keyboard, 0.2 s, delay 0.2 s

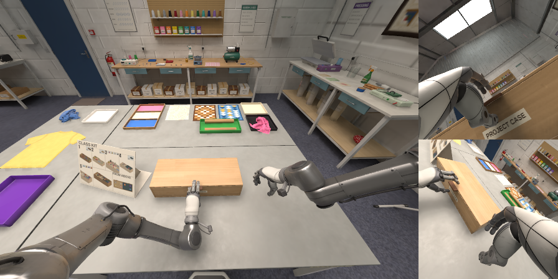R 249 594 336, 3 100 -7, -48 7 87, 51, tips 13 17 134, 25 85 135, 6 85 135, -11 43 71. L -71 719 398, -2 47 88, 2 88 -47, 59, tips 12 -13 134, 26 -88 135, 7 -88 135, -11 -43 72. Base. Head 0 41. Camera 844, 0 66 75, 100 0 0

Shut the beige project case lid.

R> x1 L> d1 s22
